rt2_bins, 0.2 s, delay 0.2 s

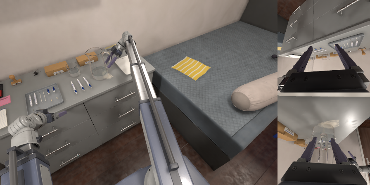R 858 -315 86, 6 72 -70, -100 9 1, 50. L 617 95 84, 63 -32 -71, 45 89 0, 80. Camera 27 -44 712, 56 -37 -74, -55 -84 0

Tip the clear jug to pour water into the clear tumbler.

0 124 117 128 128 128 128 0 128 128 128 128 128 128 0
